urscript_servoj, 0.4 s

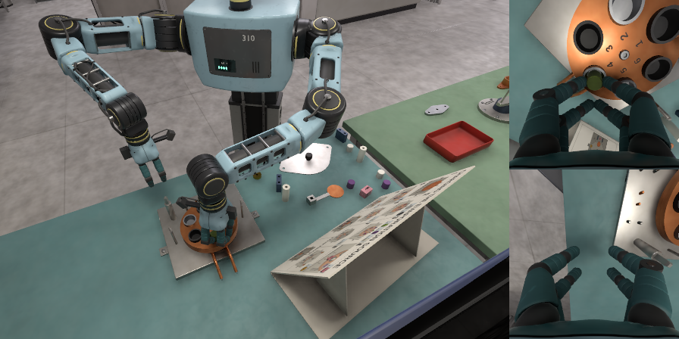R joints 108 52 -118 116 94 -73 19, 424 -196 960, 0 0 -100, 74 67 0, 38, tips 18 -27 131, 19 27 131, -19 28 131, -19 -27 131. L joints 77 9 -82 59 -104 88 -134, 562 42 925, 0 0 -100, -100 5 0, 19, tips 19 18 130, 19 -17 130, -19 -7 127, -19 7 127. Torso joints 735. Base. Camera 911 220 1555, -67 -16 -72, -20 98 -3
servoj([1.8883, 0.9017, -2.0656, 2.0242, 1.6452, -1.2682, 0.3304]) # right
rq_move(167) # right
set_thumb([0.018, -0.027, 0.131]) # right
set_index([0.019, 0.027, 0.131]) # right
set_middle([-0.019, 0.028, 0.131]) # right
set_ring([-0.019, -0.027, 0.131]) # right
servoj([1.3436, 0.1636, -1.4397, 1.0286, -1.8138, 1.5344, -2.3365]) # left
rq_move(212) # left
set_thumb([0.019, 0.018, 0.130]) # left
set_index([0.019, -0.017, 0.130]) # left
set_middle([-0.019, -0.007, 0.127]) # left
set_ring([-0.019, 0.007, 0.127]) # left
set_torso([0.735])
set_base([0.000, 0.000, 0.0000])

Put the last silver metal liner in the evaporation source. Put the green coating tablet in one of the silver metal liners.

set_index([0.019, 0.028, 0.131]) # right
servoj([1.3536, 0.1805, -1.4336, 1.0580, -1.8073, 1.5507, -2.3176]) # left
rq_move(163) # left
set_thumb([0.019, 0.028, 0.130]) # left
set_index([0.019, -0.029, 0.130]) # left
set_middle([-0.019, -0.025, 0.131]) # left
set_ring([-0.019, 0.025, 0.131]) # left
set_base([0.000, 0.000, -0.0001])
